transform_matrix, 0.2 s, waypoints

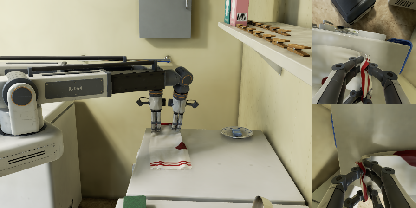R 682 -244 58, 10 26 -96, -60 -75 -27, 0, tips 0 -7 147, 12 6 148, -12 6 147. L 612 -191 50, -1 0 -100, 62 79 -1, 0, tips 0 8 147, 12 -8 148, -12 -7 148. Camera -296 -1256 575, 62 73 -28, 76 -65 -1
right matrix: 0.792 -0.603 0.098 0.682 -0.605 -0.752 0.263 -0.244 -0.085 -0.267 -0.960 0.058; gripper: 0.000; thumb: 0.000 -0.007 0.147; index: 0.012 0.006 0.148; middle: -0.012 0.006 0.147
left matrix: -0.788 0.615 -0.013 0.612 0.616 0.788 0.000 -0.191 0.010 -0.009 -1.000 0.050; gripper: 0.000; thumb: 0.000 0.008 0.147; index: 0.012 -0.008 0.148; middle: -0.012 -0.007 0.148

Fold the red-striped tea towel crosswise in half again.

right matrix: 0.792 -0.603 0.098 0.682 -0.605 -0.751 0.266 -0.242 -0.087 -0.270 -0.959 0.058; thumb: 0.000 0.006 0.142; index: 0.012 -0.005 0.144; middle: -0.012 -0.001 0.144
left matrix: -0.788 0.615 -0.012 0.612 0.615 0.789 0.000 -0.189 0.010 -0.007 -1.000 0.049; thumb: 0.000 -0.004 0.142; index: 0.012 0.002 0.145; middle: -0.012 0.000 0.145
